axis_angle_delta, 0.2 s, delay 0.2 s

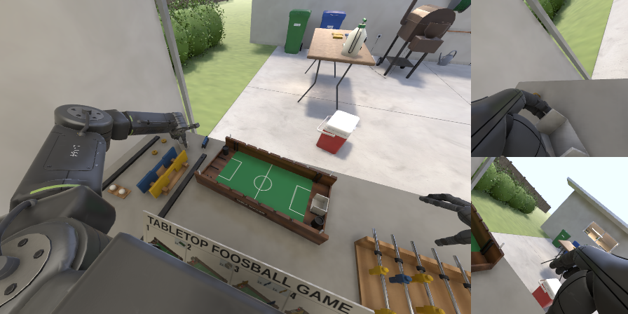R 429 -367 197, 38 14 -91, 86 31 41, 81, tips 13 -10 103, 18 89 104, 3 89 105, -11 90 102, -24 88 86. L 584 498 32, 0 0 -100, -59 -80 0, 72, tips 13 3 104, 20 -81 105, 5 -82 105, -8 -33 56, -18 -33 50. Base. Camera 126 28 582, 62 24 -75, 36 -93 0

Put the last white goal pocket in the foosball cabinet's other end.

right position: 0.0 0.0 0.0
left position: 0.0 0.0 0.0; gripper: 5.8; thumb: 0.0 -0.8 0.0; index: 0.0 0.9 0.0; middle: 0.0 0.7 0.0; ring: 0.0 0.0 -0.1; little: 0.0 0.0 -0.1
base: 0.0 0.0 0.0
